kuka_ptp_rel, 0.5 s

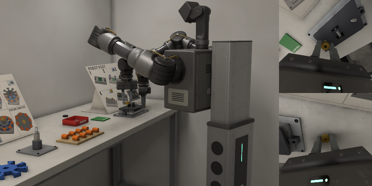R joints 111 9 -126 89 -58 21 -50, 567 -117 14, 0 0 -100, 63 -78 0, 26. L joints 114 13 -110 107 -69 18 150, 481 92 75, 0 0 -100, -56 -83 0, 27. Torso joints 649. Base. Camera -976 1394 430, 71 -68 -15, -69 -72 -1

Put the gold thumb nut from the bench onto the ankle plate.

R: GRIP(0.0)
L: PTP_REL {A1 -0.55, A2 -0.20, A3 -0.22, A4 -0.38, A5 0.14, A6 -0.48, A7 -0.21}
L: GRIP(0.0)
